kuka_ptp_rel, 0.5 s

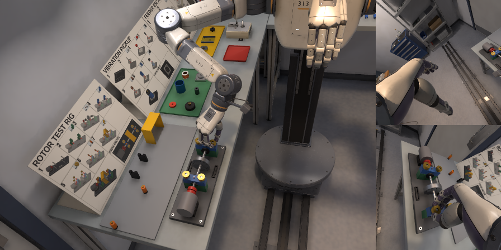R joints 92 56 -112 115 45 -79 107, 536 -295 95, 0 1 -100, 80 -60 0, 13, tips 15 32 124, 25 59 125, 4 59 125, -10 43 56, -22 42 51. L joints 108 12 -60 92 70 -115 70, 508 -7 487, 0 0 -100, -100 0 0, 96, tips 15 12 123, 21 -106 124, 4 -106 125, -13 -107 122, -28 -104 102. Torso joints 748. Base. Camera 1190 -36 948, -61 -32 -73, -30 94 -16

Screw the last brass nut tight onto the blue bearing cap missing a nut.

R: PTP_REL {A1 -1.65, A2 -7.68, A3 3.18, A4 -6.91, A5 10.04, A6 -15.30, A7 20.98}
R: GRIP(0.0)
R: SET_thumb({thumb_x 2.0, thumb_y 0.9, thumb_z -0.2})
R: SET_middle({middle_x 0.8, middle_y 0.7, middle_z 1.4})
L: PTP_REL {A1 0.35, A2 -0.19, A3 0.13, A4 -0.28, A5 0.14, A6 -0.21, A7 -0.06}
SET_torso({t1 -2.5})
